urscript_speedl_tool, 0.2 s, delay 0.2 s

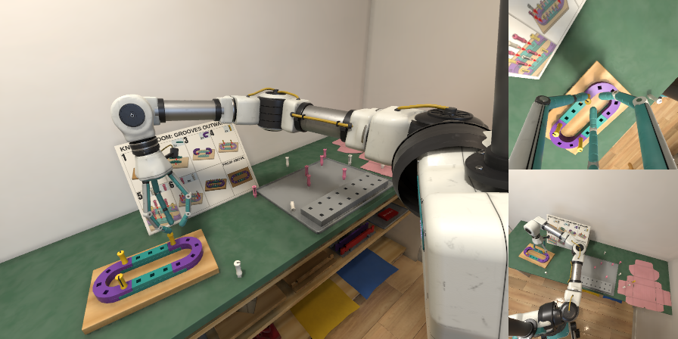R -256 372 487, 5 100 -5, 63 -7 -77, 26, tips 0 -19 199, 17 10 199, -16 10 199. Base. Camera 1271, -5 44 90, 99 11 0

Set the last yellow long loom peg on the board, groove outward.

speedl(in_tool([0.275, 0.034, 0.002, 0.00, 0.00, 0.00]), a=5)
rq_move(216)
set_thumb([0.000, 0.000, 0.000])
set_index([0.000, 0.000, 0.000])
set_middle([0.000, 0.000, 0.000])
set_base([0.000, 0.000, 0.00])
